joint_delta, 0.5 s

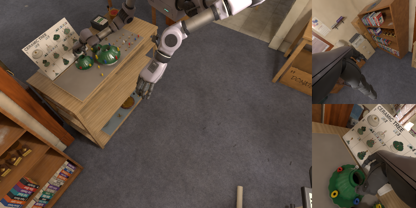R joints 8 19 69 -11 -52 53, 489 -499 969, 0 -1 -100, 69 -72 1, 40, tips 15 9 124, 24 84 126, 5 44 74, -11 40 66, -27 38 60. L joints -5 128 127 86 -36 55, 488 386 1466, 0 0 -100, -100 0 0, 96, tips 15 12 123, 26 -105 124, 5 -106 125, -16 -106 122, -40 -102 103. Torso joints 802. Base. Camera 793 799 2172, -32 -39 -86, -75 66 -2

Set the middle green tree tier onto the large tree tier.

R504497474492521506499t500500500i500500500m500499500r500500500l500500500 L500500500500500500500 B500500500
